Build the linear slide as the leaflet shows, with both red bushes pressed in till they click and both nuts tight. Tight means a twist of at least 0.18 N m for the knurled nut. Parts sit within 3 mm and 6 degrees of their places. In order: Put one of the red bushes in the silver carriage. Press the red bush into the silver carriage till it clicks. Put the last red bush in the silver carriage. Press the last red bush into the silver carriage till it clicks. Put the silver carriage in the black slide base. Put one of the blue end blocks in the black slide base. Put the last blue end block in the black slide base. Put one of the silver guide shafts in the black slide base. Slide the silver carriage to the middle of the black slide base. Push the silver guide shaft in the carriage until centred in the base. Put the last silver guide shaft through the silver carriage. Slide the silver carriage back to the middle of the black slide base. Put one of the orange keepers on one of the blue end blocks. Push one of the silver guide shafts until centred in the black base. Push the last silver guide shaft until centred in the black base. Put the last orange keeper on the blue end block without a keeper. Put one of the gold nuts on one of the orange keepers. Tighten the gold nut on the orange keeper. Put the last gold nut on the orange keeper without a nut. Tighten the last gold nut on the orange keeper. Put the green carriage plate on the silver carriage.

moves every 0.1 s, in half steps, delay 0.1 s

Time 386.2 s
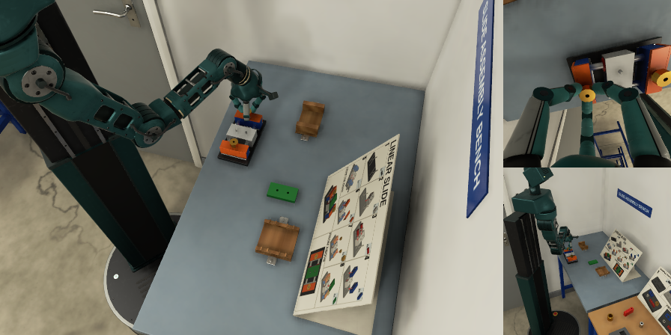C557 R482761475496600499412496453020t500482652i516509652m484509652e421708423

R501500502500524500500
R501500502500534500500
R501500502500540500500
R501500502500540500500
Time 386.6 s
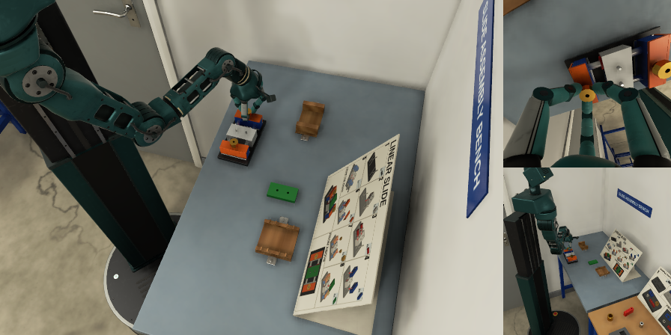C557 R482761475495600500404496471020t500482652i516509652m485509652e421707424

R501500502500540500500
R501500502500540500500t500510495i483491491m516492491
R503500500500542500500
R503500500500542500500
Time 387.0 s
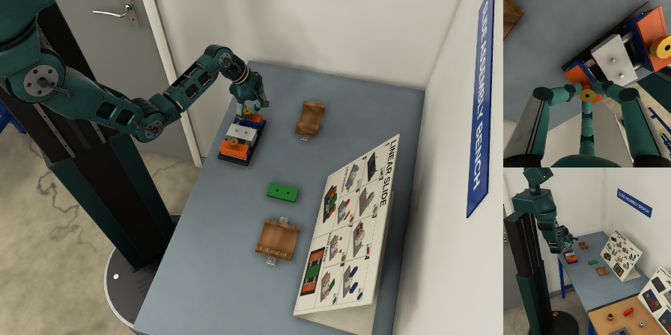C557 R482761475496600501400496499020t500482652i516509652m485509652e422706427

R504500502500540500500
R503500500500540500500i483492491m517492491
R503500500500542500500i483492491m516492491
R503500500500540500500i483492491m516492491
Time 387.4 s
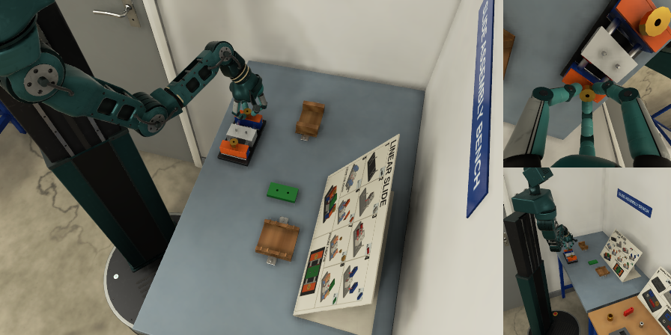C557 R482761475496600503404495527020t500482651i516509652m485509652e423704430

R503500500500540500500i483492491m516492491
R503500500500540500500t500510496i483492491m517492491
R503500500500542500500i483492491m517492491
R503500500500542500500i483492491m517492491
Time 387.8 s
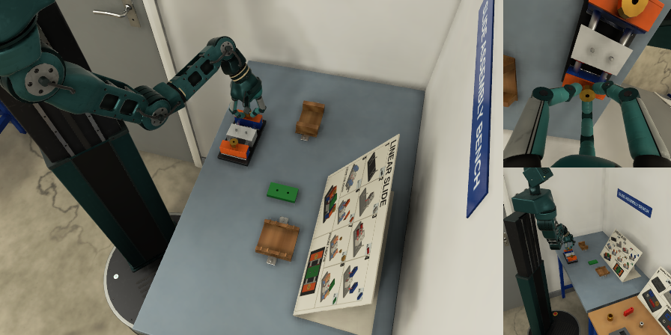C557 R482761475497600504414495550020t500482651i516509652m485509652e425702432

R503500500498540501500i483492491m516492491
R503500500498540501500i483492491m516492491
R503500500500542500500i483492491m517492491
R503500500500542500500i483492491m516493491
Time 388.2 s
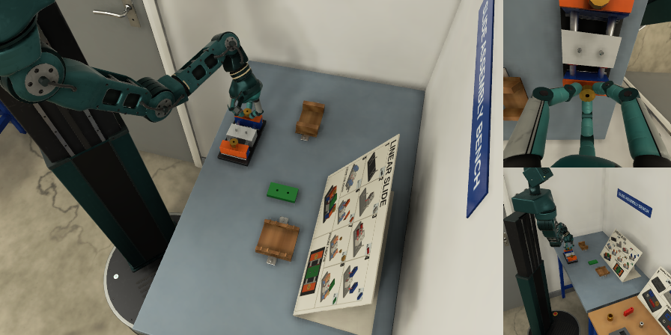C557 R482761475498600504434495575020t500482652i516509652m485509652e429698437

R504500499500540500500i483492490m516493491
R504500499500540500500i483492490m516493491
R503500497500540500500i483492490m516493491
R503500497500542500500i483492491m516493491
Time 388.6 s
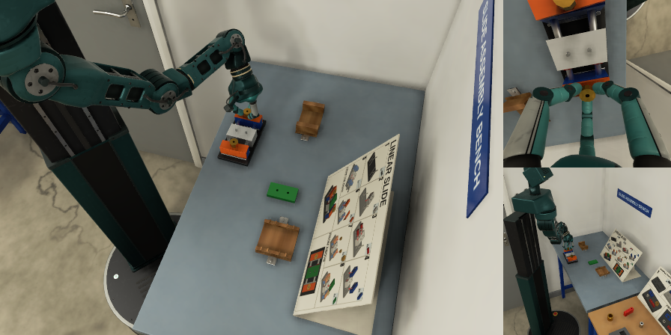C557 R482761475499600505458495591020t500482652i516509652m485509652e432694440

R503500497500542500500i483492491m516493491
R503500497500538500500i483492491m516493491
R503500497500524500500i483492491m516493491
Ri483492491m516493491
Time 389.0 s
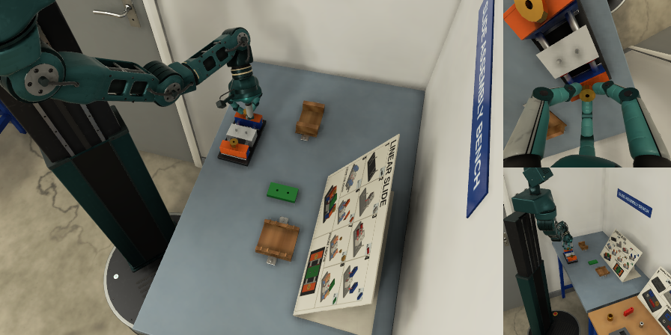C557 R482761475501600505483495598020t500482652i516509652m485509652e435691442

R503500497500504500500i483492491m516493491
Ri483492491m516493491
Ri483492491m517493491
Rt500508497i487494494m513495494
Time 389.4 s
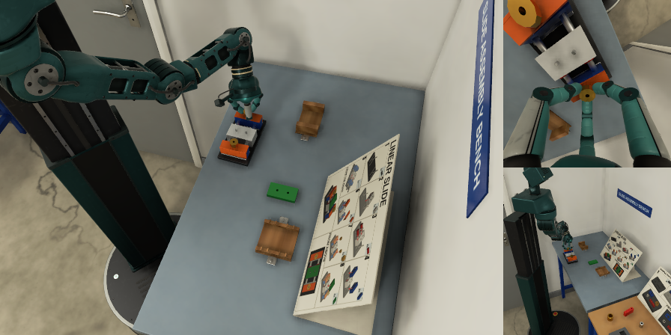C557 R482761475501600505486495599020t500482652i516509652m485509652e435690442

R503500500494498500500t500503499i495498498m504498498
R501498502490488501500t500499500i501500500m499500500
R501500502493452501500t500499500m499501500
R500500500497416500500t500498500i501501500m499501500
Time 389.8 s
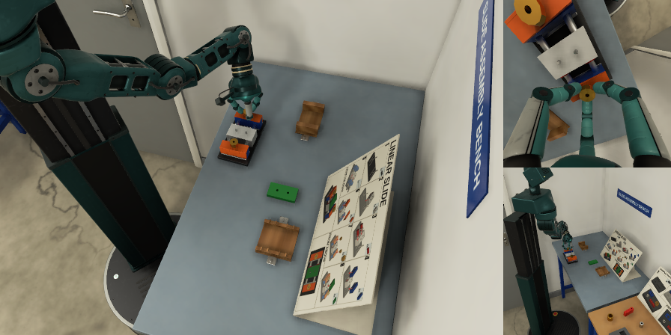C557 R483761475500600501472499596024t500480652i518510653m484509652e435690443

R499500498499396498500t500498500i501501500m498501500
R497500497499392498500t500497499i502501499m497502500
R497500497500390500500i502501499
R499500498500392500500
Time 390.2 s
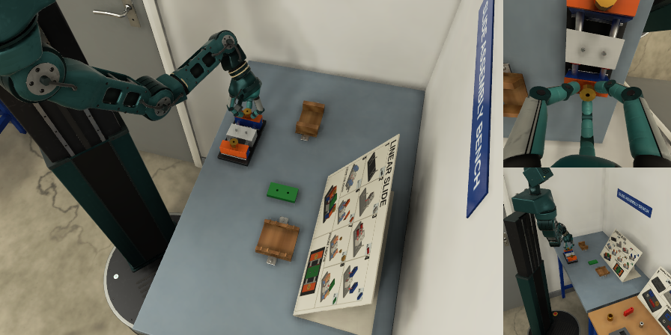C557 R482761475499600500413500550029t500477652i520512652m481511652e425701434

R502500499502392499500t500499500m498501500
R502502499502392499500t500499501i501501501
R499502498502392499500t500499501m498501501
R499500498502400499500t500499501
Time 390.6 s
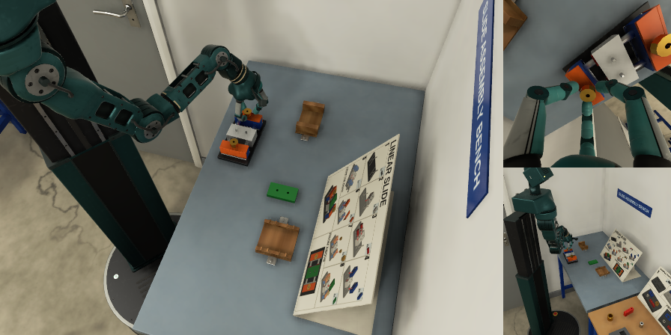C557 R482761475500600500403500475032t500476652i521512652m479512652e419708424

R502498499502436499500
R502500499500474500500
R500502500
hold
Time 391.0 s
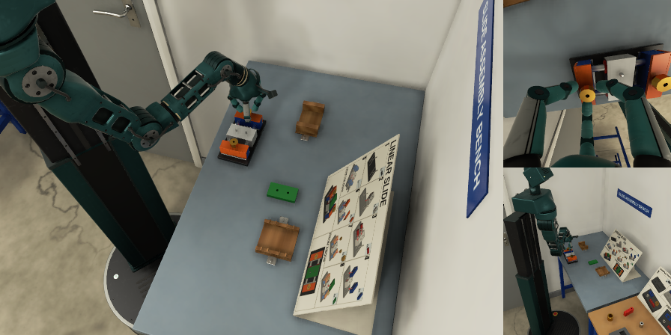C557 R483761475500600500414500448033t500475653i522513653m478512653e419709421

Rt500503500i497498500m503498500
R499500498500502500500t500505500i495497500m505497500
R499500498500506500500t500505500
R499500498500510500500t500505500i495497500m505497500
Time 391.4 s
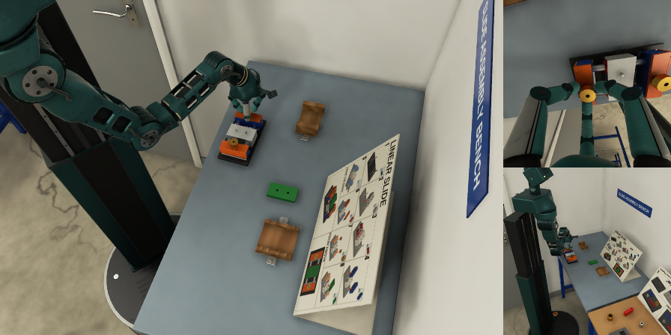C557 R483761475500600500414500449027t500478653i519511653m481511653e419709421

R500500500500518500500t500503499i495497498m505497498
R500500500500552500500t500506497i491495495m510494495
R500500500500590500500t500507496i490494494m511494494
R500500500500610500500i492495495
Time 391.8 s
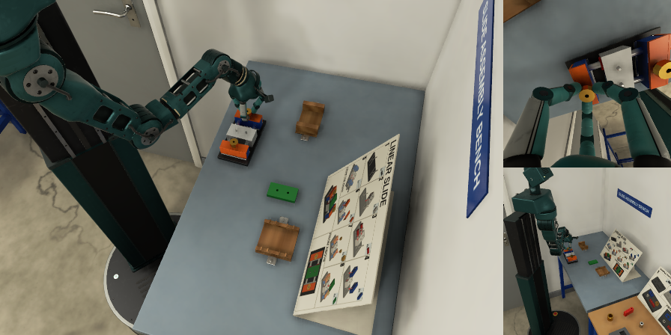C557 R482761475500600500401500484021t500481652i516509652m483510653e419708424

R500498500500614500500t500509496i489494494m512493493
R501498502500614500500t500510495i487492493m514491492
R501498502500612500500t500511495i486492492m515491491
R501498502500612500500
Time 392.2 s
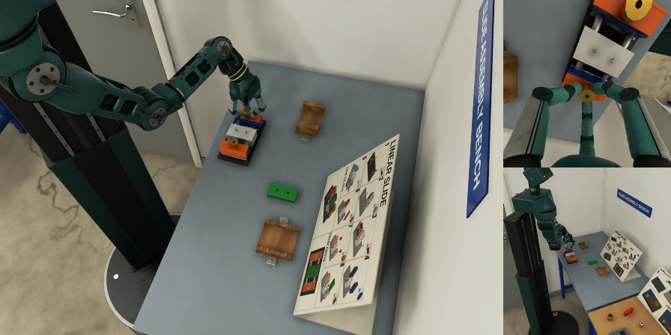C557 R482761475500600501415499552020t500482651i516509652m484509652e423703432

R501498502498612501500
R501498502498614501500
R501498502498606501500
R502496499500568500500
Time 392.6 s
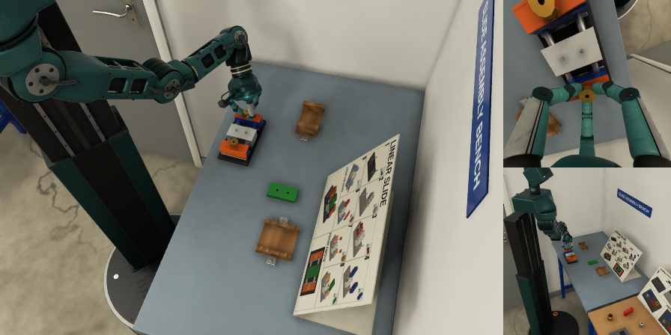C557 R482761475500600500487501599020t500482651i516509652m484509652e437687445

hold
R502496499501506502500
hold
hold
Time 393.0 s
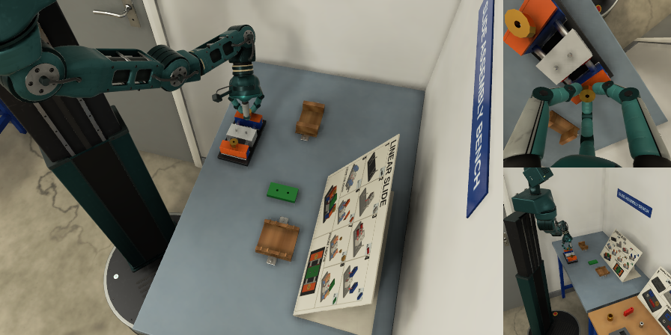C557 R482761475500600499499501600020t500482651i516509652m484509652e439684446

R501498502503496500500t500508496i489493494m512493494
R501498502503486500500t500503499i496498498m504498498
R501498502503448500500t500499500i501500500m499500500
R500500503502410499500t500499500m499501500
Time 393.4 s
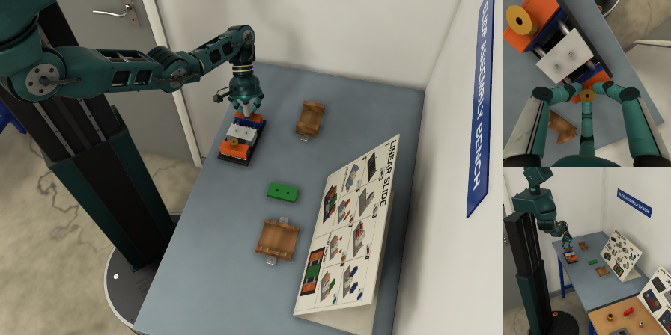C557 R482761475500600500484500599022t500481652i517510652m483510652e437687445

R498500501500390500500t500498500i501501500m498501500
R497500500500384500500t500498500i501501500m497502500
R499500498500384500500t500498499i503501499m497502500
R499502498502384499500
